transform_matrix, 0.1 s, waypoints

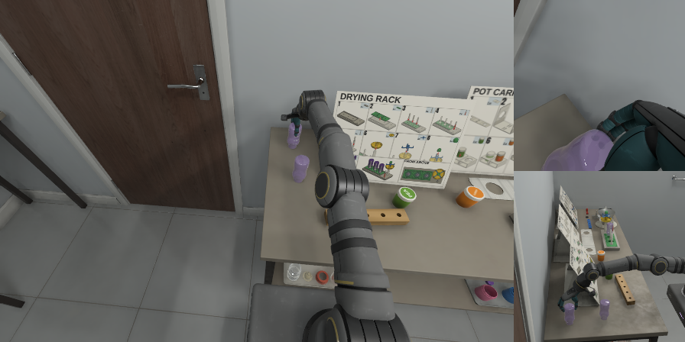R 732 82 93, 0 0 -100, 99 12 0, 41, tips 13 9 104, 17 63 105, 4 62 105. Base. Head 5 50. Camera 17 166 679, 64 6 -77, 9 -100 0
matrix: -0.119 0.993 0.005 0.732 0.993 0.119 0.002 0.082 0.002 0.005 -1.000 0.093; gripper: 0.041; thumb: 0.013 0.009 0.104; index: 0.017 0.063 0.105; middle: 0.004 0.062 0.105
base: 0.000 0.000 0.000
head: 0.087 0.873

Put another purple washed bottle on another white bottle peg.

matrix: -0.118 0.993 0.005 0.724 0.993 0.118 0.002 0.081 0.002 0.005 -1.000 0.115; gripper: 0.027; thumb: 0.014 0.024 0.103; index: 0.017 0.053 0.103; middle: 0.003 0.056 0.103
base: 0.000 0.001 0.000
head: 0.090 0.886
